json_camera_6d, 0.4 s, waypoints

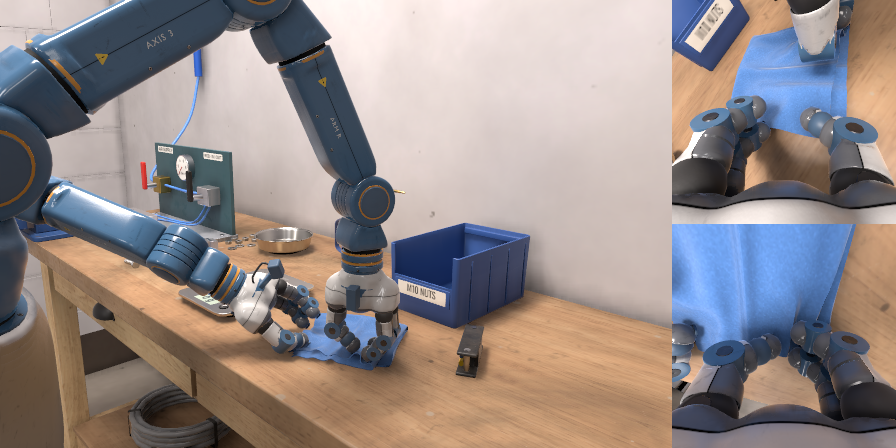R 38 176 816, 1 97 23, 94 8 -34, 6, tips 0 -14 111, 15 15 114, -15 15 114. L -57 160 875, 82 53 24, -11 55 -83, 30, tips 0 27 115, 15 -25 118, -15 -25 117. Camera 385, 0 -97 -23
{"right": {"position": [0.038, 0.176, 0.816], "rotation": [0.350, -0.218, 0.911, 0.937, 0.076, -0.342], "gripper": 0.006, "thumb": [0.000, -0.014, 0.111], "index": [0.015, 0.015, 0.114], "middle": [-0.015, 0.015, 0.114]}, "left": {"position": [-0.057, 0.160, 0.875], "rotation": [0.567, -0.648, -0.510, -0.112, 0.552, -0.826], "gripper": 0.030, "thumb": [0.000, 0.027, 0.115], "index": [0.015, -0.025, 0.118], "middle": [-0.015, -0.025, 0.117]}}

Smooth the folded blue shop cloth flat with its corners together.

{"right": {"position": [0.042, 0.176, 0.814], "rotation": [0.351, -0.218, 0.911, 0.937, 0.076, -0.342], "gripper": 0.010, "thumb": [0.000, -0.017, 0.116], "index": [0.015, 0.016, 0.117], "middle": [-0.015, 0.015, 0.117]}, "left": {"position": [-0.057, 0.160, 0.875], "rotation": [0.567, -0.647, -0.510, -0.112, 0.552, -0.826], "gripper": 0.030, "thumb": [0.000, 0.027, 0.115], "index": [0.015, -0.025, 0.118], "middle": [-0.015, -0.025, 0.117]}}
